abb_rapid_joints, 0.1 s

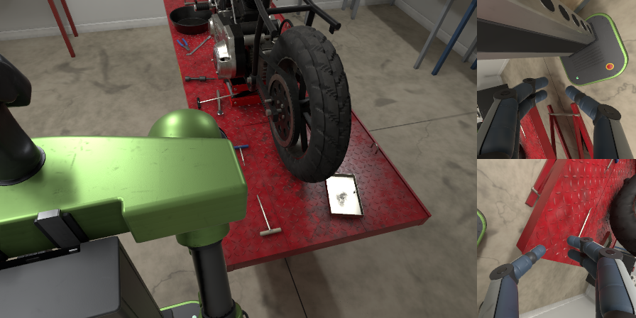R joints -1 -46 132 0 -87 53, 234 -284 846, 40 -51 -76, 48 -59 64, 33, tips 0 -26 145, 12 24 147, -12 24 146. L joints 1 -46 132 0 -87 -127, 125 156 841, -38 -52 -76, 45 62 -65, 27, tips 0 23 145, 12 -21 147, -12 -21 147. Torso joints 666. Base. Camera -293 -193 1906, 63 -19 -76, -26 -97 2
T_ROB_R: MoveAbsJ [-1.4,-45.5,132.2,-0.1,-86.9,52.6], vmax, fine, tool0;
T_ROB_R: g_MoveTo 33.0;
T_ROB_R: Set_thumb [0.0,-25.6,145.4];
T_ROB_R: Set_index [11.5,24.5,146.7];
T_ROB_R: Set_middle [-11.5,24.5,146.3];
T_ROB_L: MoveAbsJ [1.3,-45.5,131.9,-0.1,-86.6,-127.3], vmax, fine, tool0;
T_ROB_L: g_MoveTo 26.6;
T_ROB_L: Set_thumb [0.0,22.7,145.5];
T_ROB_L: Set_index [11.5,-20.8,146.8];
T_ROB_L: Set_middle [-11.5,-21.2,147.1];
Set_torso [666.0];
Set_base [0.0,0.0,0.0];

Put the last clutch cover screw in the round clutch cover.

T_ROB_R: MoveAbsJ [-0.7,-45.5,132.1,0.0,-87.0,51.8], vmax, fine, tool0;
T_ROB_R: g_MoveTo 33.2;
T_ROB_R: Set_thumb [0.0,-26.0,145.6];
T_ROB_R: Set_index [11.5,24.8,146.6];
T_ROB_R: Set_middle [-11.5,24.8,146.4];
T_ROB_L: MoveAbsJ [0.5,-45.5,131.9,-0.2,-86.7,-126.6], vmax, fine, tool0;
T_ROB_L: g_MoveTo 26.2;
T_ROB_L: Set_thumb [0.0,22.1,146.1];
T_ROB_L: Set_index [11.5,-20.9,146.7];
T_ROB_L: Set_middle [-11.5,-21.4,147.0];
Set_base [-5.4,-31.7,0.0];
